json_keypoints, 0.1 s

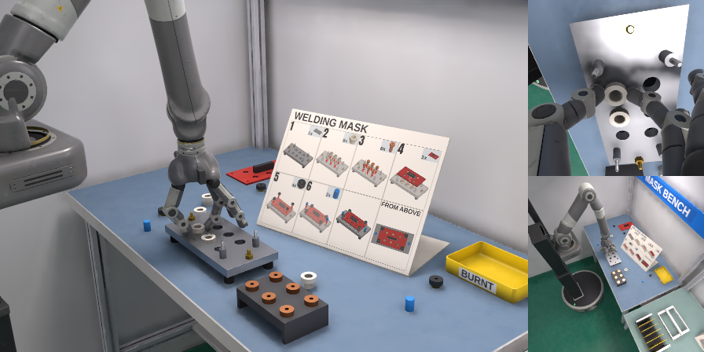R 418 -48 63, 1 0 -100, 95 -30 1, 26, tips 0 -26 175, 30 99 175, 0 23 178, -30 97 176. Base. Camera -346 -1154 685, 62 70 -36, 74 -67 -3
{"arm": {"points": [417.1, -48.3, 183.4, 396.4, -41.2, 63.2, 439.9, -55.0, 63.6], "thumb": [0.0, -26.4, 175.2], "index": [30.3, 98.6, 175.1], "middle": [0.0, 22.6, 177.6], "ring": [-30.3, 97.2, 175.7]}, "base": [0.0, 0.0, 0.000]}

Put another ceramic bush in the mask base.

{"arm": {"points": [417.1, -48.2, 184.3, 403.5, -43.4, 64.2, 432.9, -52.7, 64.4], "thumb": [0.0, -23.4, 174.2], "index": [30.3, 98.3, 175.3], "middle": [0.0, 17.6, 176.6], "ring": [-30.3, 96.9, 175.9]}}
